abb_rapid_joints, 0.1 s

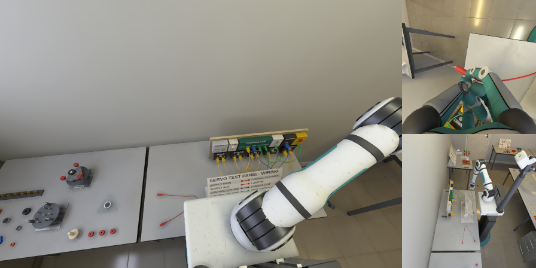R joints 68 49 124 -137 27 26, 173 -482 999, -12 -52 -84, 71 55 -44, 17, tips 0 32 87, 5 -5 143, -7 -8 126, -6 3 143, 18 4 103. Torso joints 937. Base. Camera 14 173 1875, 59 -9 -80, -14 -99 0
MoveAbsJ [67.6,48.6,124.5,-136.8,27.3,25.8], vmax, fine, tool0;
g_MoveTo 17.0;
Set_thumb [0.0,32.0,87.4];
Set_index [4.8,-4.9,142.8];
Set_middle [-7.2,-8.0,125.9];
Set_ring [-6.1,2.7,142.7];
Set_little [18.2,3.8,102.9];
Set_torso [937.1];
Set_base [0.0,0.0,0.0];

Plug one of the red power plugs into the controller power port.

MoveAbsJ [67.2,42.9,126.7,-131.8,25.8,20.6], vmax, fine, tool0;
g_MoveTo 25.4;
Set_thumb [0.0,28.0,99.9];
Set_index [-11.3,5.0,128.8];
Set_middle [-12.9,-17.5,110.8];
Set_ring [8.1,-9.8,128.1];
Set_little [19.9,6.1,92.9];
